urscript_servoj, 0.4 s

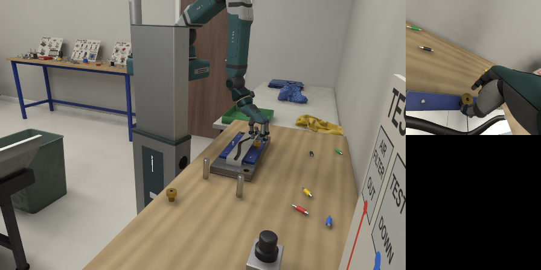R joints 102 49 131 -39 8, -10 -437 88, 7 -6 -100, -31 -95 3, 28, tips 15 17 124, 14 77 127, 6 43 74. Torso joints 850. Base. Camera -973 -834 490, 77 53 -36, 58 -82 4
servoj([1.7751, 0.8631, 2.2795, -0.6822, 0.1370])
rq_move(180)
set_thumb([0.015, 0.017, 0.124])
set_index([0.014, 0.077, 0.127])
set_middle([0.006, 0.043, 0.074])
set_torso([0.850])
set_base([0.000, 0.000, 0.0000])

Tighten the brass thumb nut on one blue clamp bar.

servoj([1.7558, 0.8521, 2.2820, -0.6613, -0.0679])
rq_move(182)
set_thumb([0.015, 0.018, 0.125])
set_index([0.013, 0.077, 0.127])
set_middle([0.007, 0.043, 0.074])
set_base([0.000, 0.000, 0.0003])
